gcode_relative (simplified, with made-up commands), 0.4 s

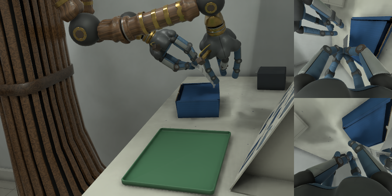R 680 2 947, 8 42 -90, -37 85 37, 0, tips 0 27 161, 32 5 189, -1 35 190, -32 4 189. L 557 62 977, 80 13 -59, -30 -77 -57, 1, tips 0 11 175, 10 0 175, 0 -10 175, -10 1 175. Base. Camera 836 -1154 1254, -35 89 -30, 94 34 -9

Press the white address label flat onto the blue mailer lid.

T2 G91 G1 X-3.3 Y-2.4 Z-17.0 A1.1 B-4.5 C-0.5 S0.0
T2 M100 (thumb) 0.0 -1.2 -1.1
T2 M100 (index) -1.2 0.9 -0.3
T2 M100 (middle) -0.1 1.1 -1.1
T2 M100 (ring) 2.0 -0.1 -1.1
